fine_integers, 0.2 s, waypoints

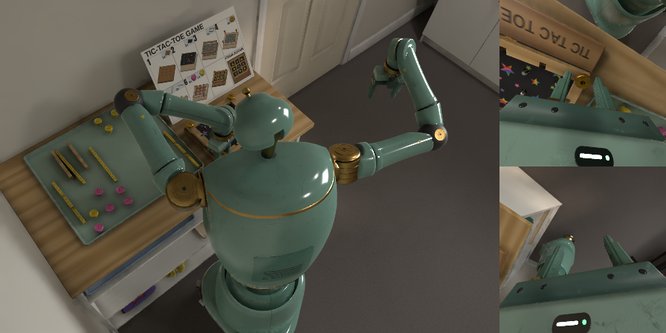R 405 -509 204, 0 0 -100, -17 -99 0, 75. L 355 82 59, 0 0 -100, -66 75 0, 42. Base. Camera -499 257 1386, 50 -17 -85, -23 -97 5
40482,-50949,20354,31302,-2673,67,7525,35480,8157,5882,11104,-29361,48,4244,0,0,0

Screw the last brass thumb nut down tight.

40483,-50940,20359,31307,-2673,67,7525,35538,8239,5939,11096,-29362,48,3843,-2,14,0
